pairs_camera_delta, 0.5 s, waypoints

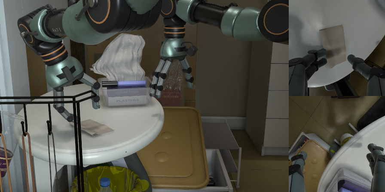R 86 -24 1033, 1 96 26, -75 18 -64, 126, tips 0 -75 146, 12 74 147, -12 74 147. L -152 36 891, 36 82 44, 80 -52 32, 44, tips 0 32 145, 12 -30 147, -12 -30 147. Camera 973, 0 -96 -27

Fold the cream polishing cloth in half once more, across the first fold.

R: position x=+0 y=+0 z=+1 | L: position x=+6 y=-24 z=-3 rotation rx=-1.5 ry=+37.0 rz=+24.4 grip=+4 thumb thumb_x=+0 thumb_y=+1 thumb_z=+0 index index_x=+0 index_y=-2 index_z=+0 middle middle_x=+0 middle_y=-2 middle_z=+0
